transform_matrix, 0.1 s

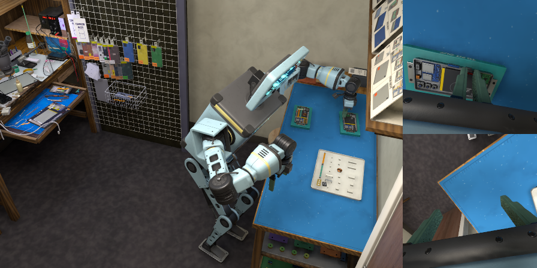R 389 -212 1057, 0 0 -100, 0 100 0, 110. L 378 631 903, -1 0 -100, -42 91 1, 11. Base. Camera 850 -1358 2329, -47 60 -65, 79 61 0
right matrix: -1.000 0.000 0.001 0.389 0.000 1.000 0.001 -0.212 -0.001 0.001 -1.000 1.057; gripper: 0.110
left matrix: -0.907 -0.421 -0.006 0.378 -0.421 0.907 0.004 0.631 0.004 0.006 -1.000 0.903; gripper: 0.011
base: 0.000 0.000 0.000

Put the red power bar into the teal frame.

left matrix: -0.907 -0.421 -0.005 0.378 -0.421 0.907 0.005 0.630 0.002 0.007 -1.000 0.898; gripper: 0.009
